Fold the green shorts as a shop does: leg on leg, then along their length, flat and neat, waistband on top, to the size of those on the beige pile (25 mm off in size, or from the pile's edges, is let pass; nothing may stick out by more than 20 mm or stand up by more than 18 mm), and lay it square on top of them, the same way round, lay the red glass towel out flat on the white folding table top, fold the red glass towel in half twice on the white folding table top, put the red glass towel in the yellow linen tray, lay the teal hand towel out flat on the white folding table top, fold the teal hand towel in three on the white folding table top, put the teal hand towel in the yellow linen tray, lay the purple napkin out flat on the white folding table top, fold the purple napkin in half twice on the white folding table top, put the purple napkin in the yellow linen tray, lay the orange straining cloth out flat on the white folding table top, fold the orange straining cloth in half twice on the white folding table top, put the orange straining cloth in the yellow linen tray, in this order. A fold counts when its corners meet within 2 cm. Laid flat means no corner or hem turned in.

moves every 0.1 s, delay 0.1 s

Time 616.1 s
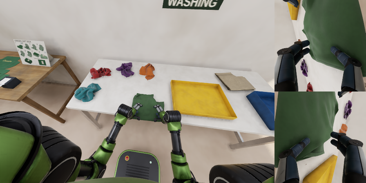C552 R544681338470557576479418553056t500463646i512535647m488536647e559655221 L507682343553557563463582456055t500537646i512464647m488464647e446655241 E508552

R500506499
R499505499
R500498499t500499500 L500500499
Rt500498500 Lt500503500
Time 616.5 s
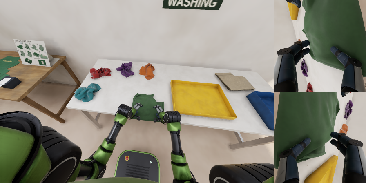C552 R544682338470557576479418553054t500465645i512535647m488536647e559655221 L507681343553557563463582457056t500537645i512464647m488464647e446655241 E508552

Rt500497500
hold
Rt500497500
hold
R499500499
R499500497 L499500497
R499500495 L499500495
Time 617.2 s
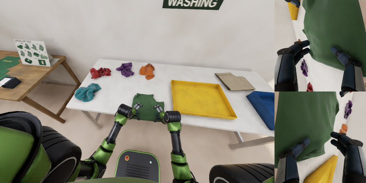C552 R544681338470557576479418553056t500463645i512535647m488536647e559655221 L507681343553557563463582457056t500537645i512464647m488464647e446655241 E508552

R499500492 L499500493
R498499490 L499500492
R498499490 L499499491
R499499490 L498500491
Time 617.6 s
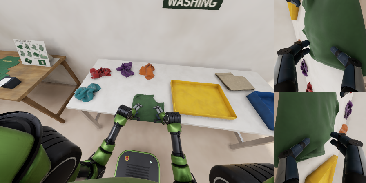C552 R544681336470557576479418553055t500463645i512535647m488536647e559654218 L506681342553557563463582457056t500537645i512464647m488464647e445655239 E508552

R499500490 L498500491
R499500490 L499501491
R499500492t500497501 L500500492
R499500494 L500500494t500503501
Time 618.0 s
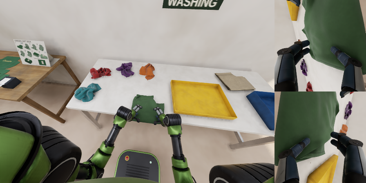C552 R543681333470557576479418553056t500463645i512535647m488536647e559654215 L506681339553557563463582457056t500537645i512464647m488464647e443654237 E508552

hold
Rt500498500
hold
hold
R500496497 L499496497
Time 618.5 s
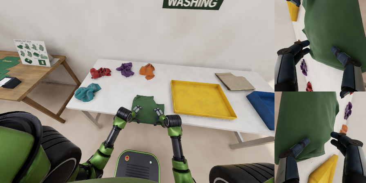C552 R543681331470557576479418553056t500463646i512535647m488536647e559654214 L506681338553557563463582457056t500537646i512464647m488464647e443654236 E508552

R501491493t500495500i500503500m500503500 L497491493t500505500i500497500m500497500
R502487486 L494487486t500506500
R503486480t500494500i500504500m500504500 L492486480t500507499i500496500m500496500
R502488475i500505500m500504500 L491489474i500496500m500496500
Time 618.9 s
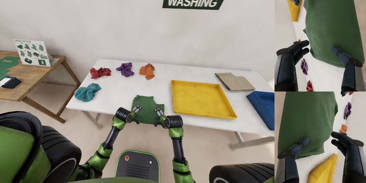C552 R544678328470557576479418553062t500459646i512538647m488538647e559653212 L505679335553557563463582456062t500541646i512462647m488462647e442654234 E508552

R502491472i500505500m500505500 L490492471i500495500m500495500
R503495471500500501500t500498500i500505500 L489495471t500501500m500495500
R505498471 L488498472500501500500i500497500
R507504472 L487504474m500498500
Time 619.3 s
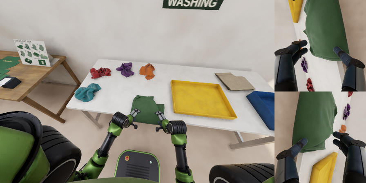C552 R545676319470557576479418553070t500456646i512543647m488543647e559651204 L501676325553557563463582457071t500545645i512457647m488457647e437652227 E508552

R508511474 L486510477
R508518479 L487517481
R507523484 L490522486
R505527492 L494527492
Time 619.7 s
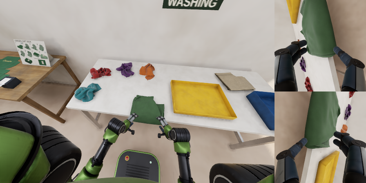C552 R547680311470557576479418553071t500455646i512544647m488543647e557647193 L496680318553557562462582457072t500545645i512457647m488456647e432648218 E508552

R503528497 L497529497
R501525501 L500526501
R500520502 L501520502
R500512501 L501511501
